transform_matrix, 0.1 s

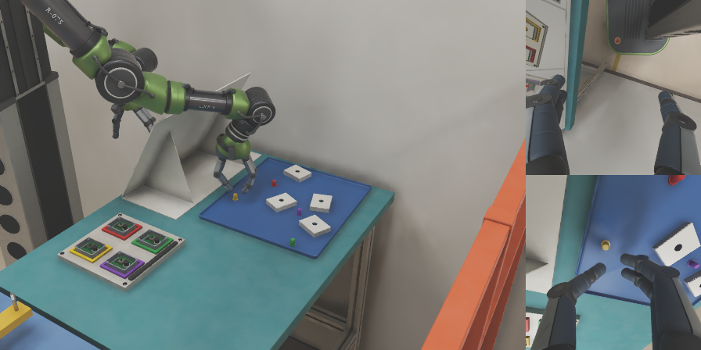R 469 67 918, 8 -3 -100, 97 21 7, 20, tips 0 -19 145, 12 18 146, -12 18 147. L 100 221 945, 12 -1 -99, -99 9 -12, 126, tips 0 75 145, 12 -74 147, -12 -74 147. Base. Camera 872 -1138 1695, -23 83 -50, 96 27 1
right matrix: -0.211 0.974 0.079 0.469 0.977 0.214 -0.027 0.067 -0.043 0.072 -0.996 0.918; gripper: 0.020; thumb: 0.000 -0.019 0.145; index: 0.012 0.018 0.146; middle: -0.012 0.018 0.147
left matrix: -0.087 -0.989 0.122 0.100 -0.996 0.087 -0.012 0.221 0.001 -0.122 -0.992 0.945; gripper: 0.126; thumb: 0.000 0.075 0.145; index: 0.012 -0.074 0.147; middle: -0.012 -0.074 0.147
base: 0.000 0.000 0.000

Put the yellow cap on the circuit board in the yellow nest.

right matrix: -0.320 0.943 0.089 0.460 0.946 0.322 -0.016 0.079 -0.044 0.079 -0.996 0.906; gripper: 0.021; middle: -0.012 0.019 0.146
left matrix: -0.087 -0.989 0.122 0.100 -0.996 0.087 -0.011 0.221 0.000 -0.123 -0.992 0.945
